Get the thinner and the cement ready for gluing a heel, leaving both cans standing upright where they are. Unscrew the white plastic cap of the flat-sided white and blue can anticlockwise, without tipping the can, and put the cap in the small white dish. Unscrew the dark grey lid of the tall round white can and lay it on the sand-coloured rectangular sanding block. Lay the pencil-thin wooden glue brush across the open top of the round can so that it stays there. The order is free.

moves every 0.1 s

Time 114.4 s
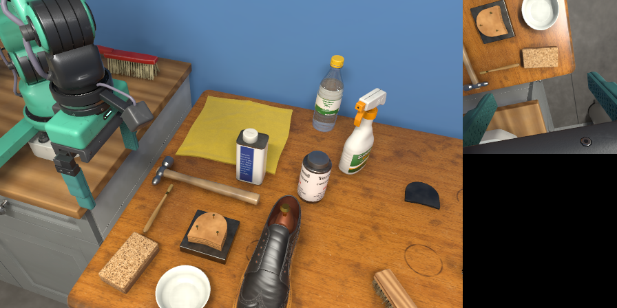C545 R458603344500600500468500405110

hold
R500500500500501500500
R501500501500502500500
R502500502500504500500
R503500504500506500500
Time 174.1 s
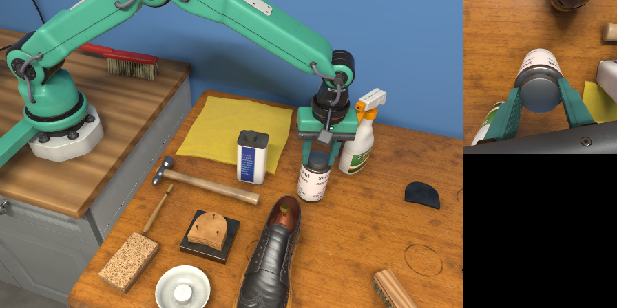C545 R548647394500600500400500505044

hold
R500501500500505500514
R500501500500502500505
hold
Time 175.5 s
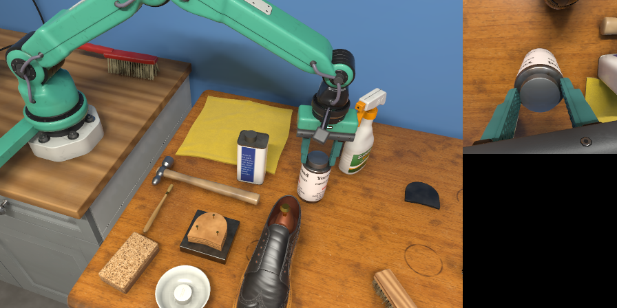C545 R548647394500600500401500513049

R500498500500500500460
R500499500500500500460
R500500500500500500460
R500500500500500500460
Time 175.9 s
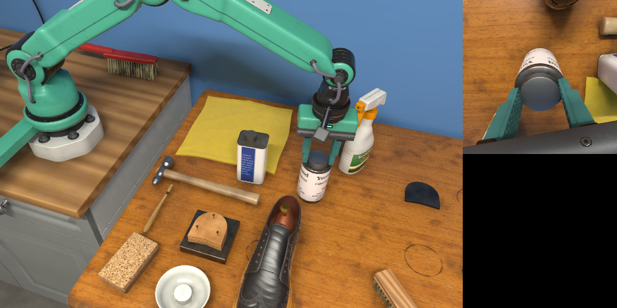C545 R548647394500600500401500513044

R500500500500500500490
R500500500500500500490
R500500500500500500490
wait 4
R500501500
R500504500
R500507500
R499510500
R499511500
R499512500
hold
hold
R498511501
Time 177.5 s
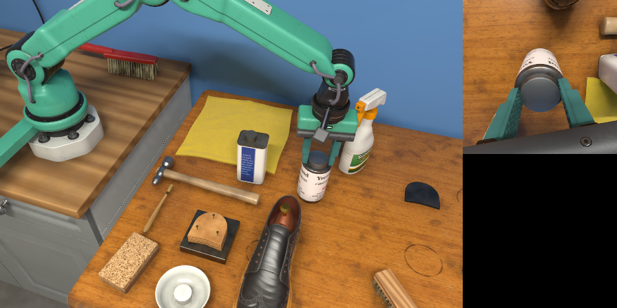C545 R548647394500600500401500513044

R498511501
R498512501
hold
R498512501500498500500
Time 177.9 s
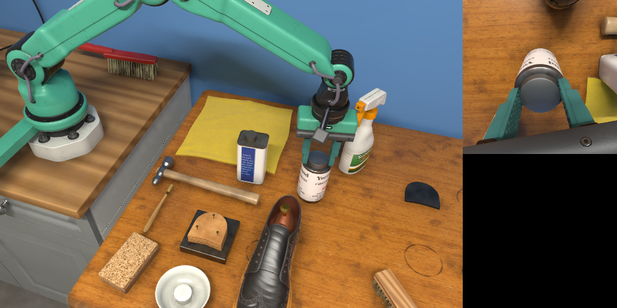C545 R548647394501600500401501513045

R498512500500496500500
R498512500500493500500
R498512500500490500500
R498512500500488500500
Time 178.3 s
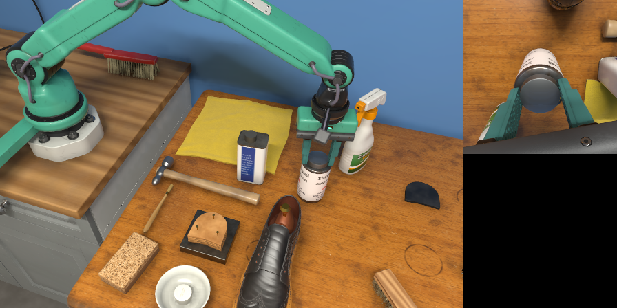C545 R548647394501600500400501508044

R498513500500487500500
R498513500500486500500
R498513500500485500500
R498513500500485500500
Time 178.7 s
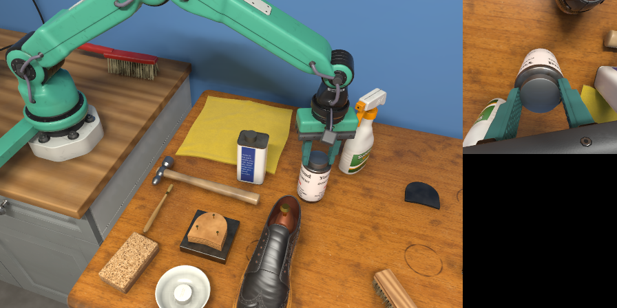C545 R548647394501600500400501494044

R498513500500486500500
R498513500500488500500
R498513500500491500500
R498513500500493500500
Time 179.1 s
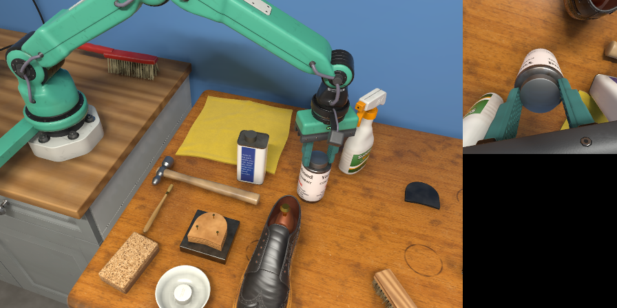C545 R548647394501600500402501481044

hold
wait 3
R498510500
R498507500
R499505500
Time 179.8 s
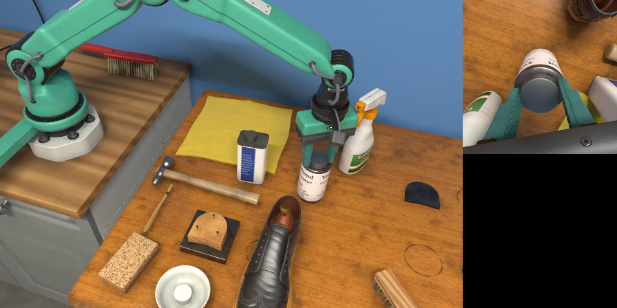C545 R548647394501600500403501477044

R499504500
R499503500
R500502500
hold
R500502499
R500502499500502500500
R500502499500506500500
R500502500500511500500
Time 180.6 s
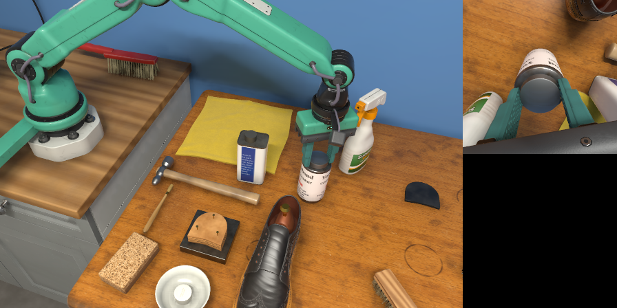C545 R548647394501600500402501480044

R500502500500517500500
R500502500500521500500
R500502500500523500500
R499502500500522500500
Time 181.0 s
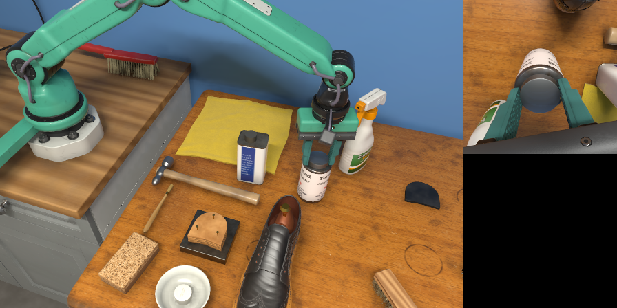C545 R548647394501600500400501503044

R499502500500518500500
R499502500500513500500
hold
hold
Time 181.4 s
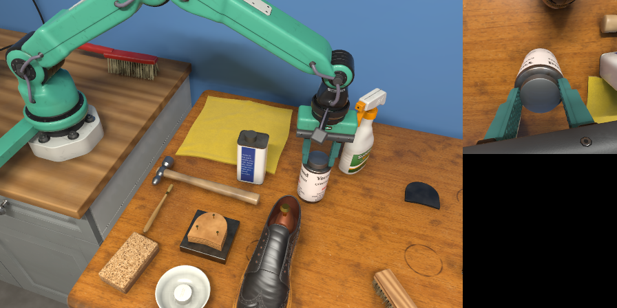C545 R548647394501600500401501517044

hold
hold
R500502500500501500514
R500502500500501500505
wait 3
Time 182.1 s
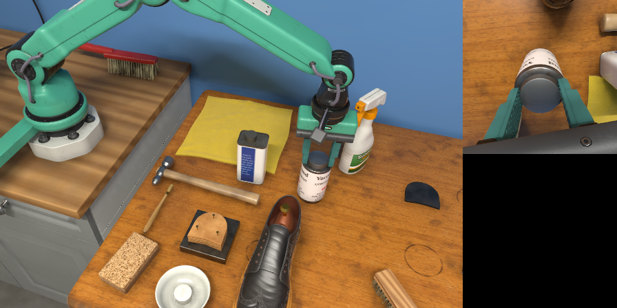C545 R548647394501600500402501518044

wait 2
R500501500
R499500501
R499499501
R500498501
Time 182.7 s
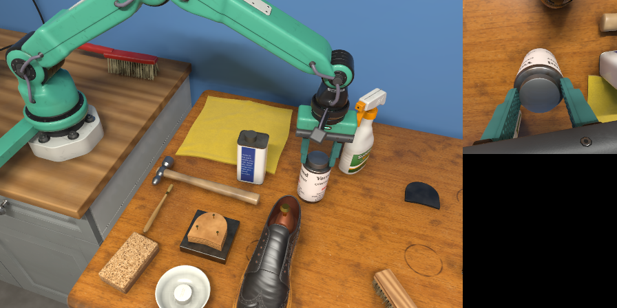C545 R548647394500600500402500518049

R500497500
hold
R500498499
hold
hold
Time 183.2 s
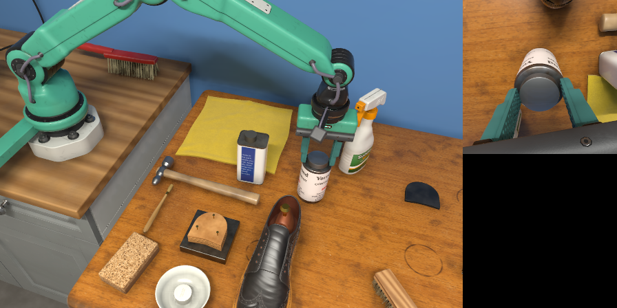C545 R548647394501600500402501518049

R500499500
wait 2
R500500500500500501460
R500500500500500501460
R500501500500500501460
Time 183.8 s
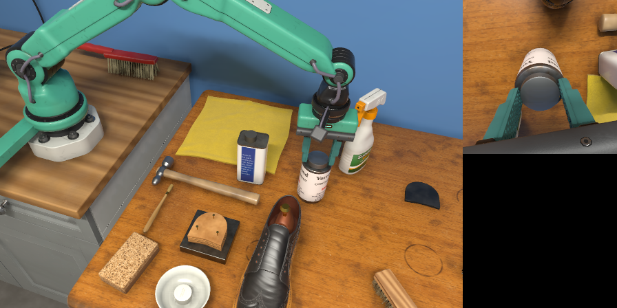C545 R548646394500600500402500518044

R500501500500500500490
R500502500500500500490
R499503500500500500490
hold
R499504500
R499505500
hold
R499506500500498501500
R499506500500496501500
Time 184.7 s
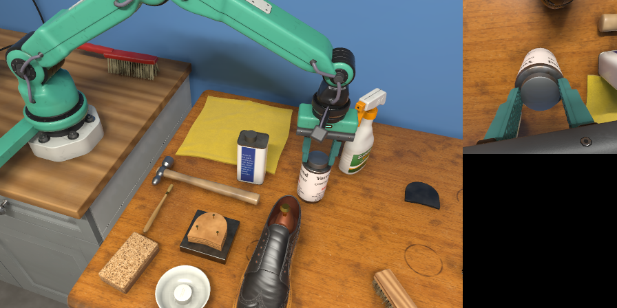C545 R548646394500600500401500517044

R499506500500495500500
R499506501500494500500
R499507501500493500500
R499507500500493501500
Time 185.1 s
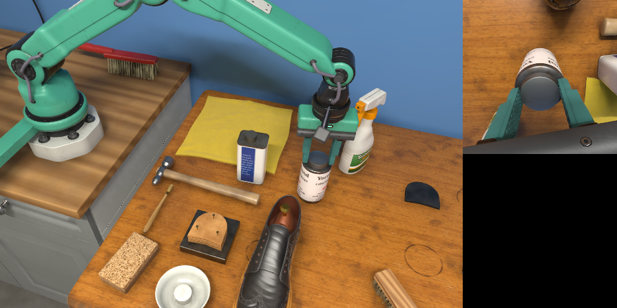C545 R548646394500600500401500511044

R498507500500493501500
R498507500500493500500
R498507500500493500500
R498507501500493501500
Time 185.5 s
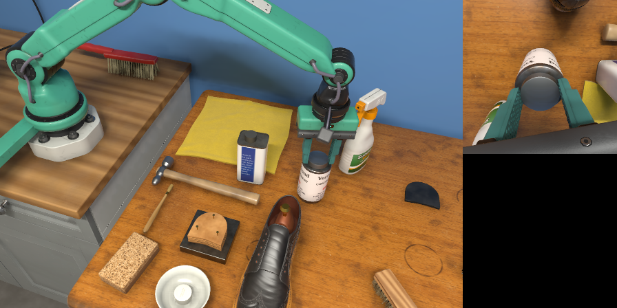C545 R548646394501600500400501504044

R498508501500493501500
R498508501500493501500
R498508501500493501500
R498508501500493501500
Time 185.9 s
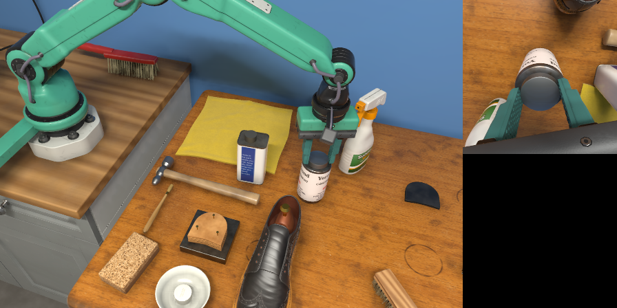C545 R548646394500600500400500497044

R498509501500493501500
R498509500500494501500
hold
R498509500500497501500
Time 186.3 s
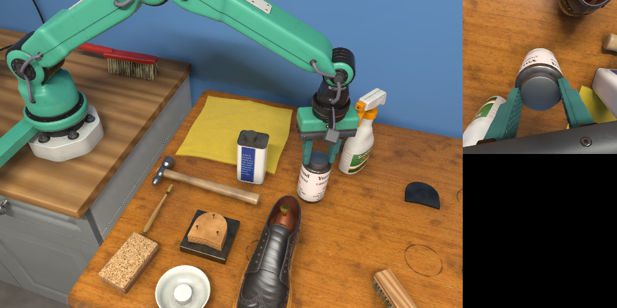C545 R548646394500600500400500491044

hold
hold
hold
R498509501500496501500
R498509501500492501500
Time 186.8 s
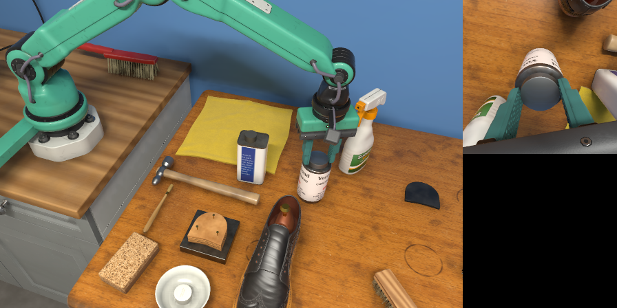C545 R548646394500600500401500490044

R498509501500486501500
R498509501500481501500
R498509501500478501500
R498509501500476501500
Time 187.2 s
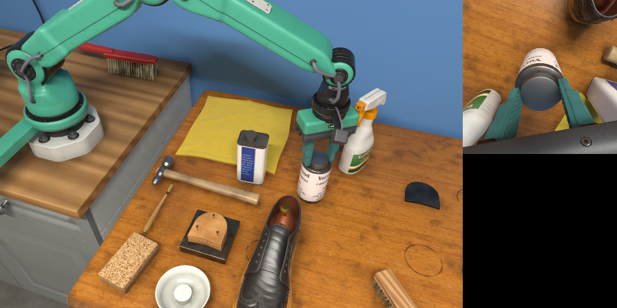C545 R548646394500600500404500472044

R498509500500476501500
R498509500500476501500
R498509500500476501500
R498509500500476501500
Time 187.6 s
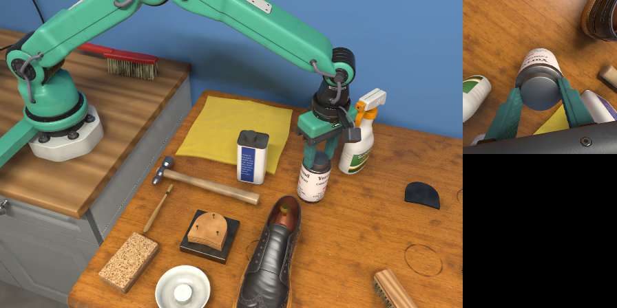C545 R548646394501600500415500447044

R498509500500476501500
R497509500500477501500
R497509500500480501500
R497509500500484501500
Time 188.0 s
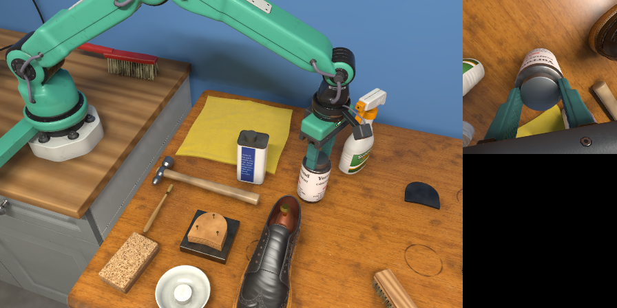C545 R548646394501600500431500427044

R497509500500490501500
hold
hold
hold
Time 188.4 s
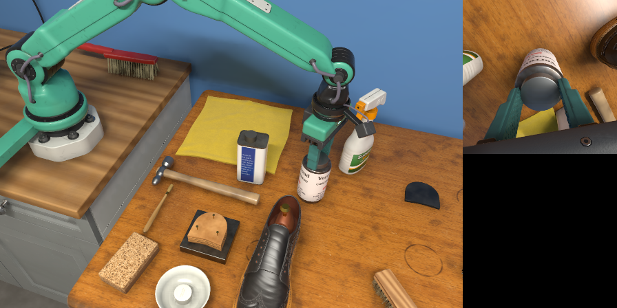C545 R548646394501600500438501422044

hold
R497509500500495501500
R497509500500488501500
R497509500500476501500
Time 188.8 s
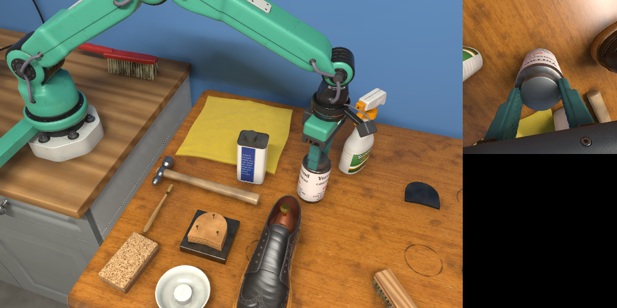C545 R548646394501600500444501417044

R497509500500464501500
R497509500500454502500
R497509500500447502500
R498509500500444502500
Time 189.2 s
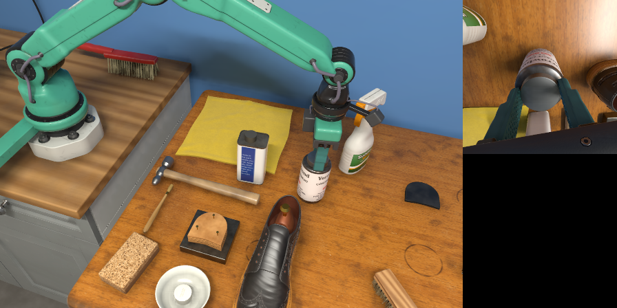C545 R548646394501600500492500400044

R498508500500442501500
R498508500500442501500
R498508499500441501500
R498508499500441501500
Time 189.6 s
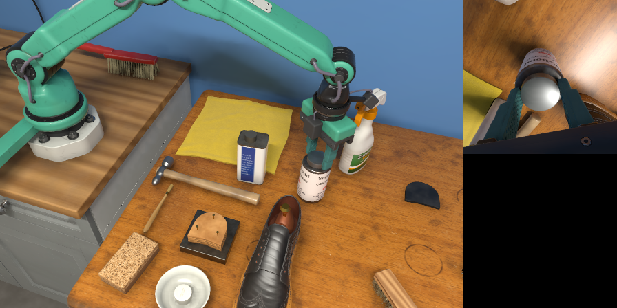C545 R548646394500600500555500416044

R498508499500441501500
R498508499500442500500
R498508499500442500500
R498508499500442500500
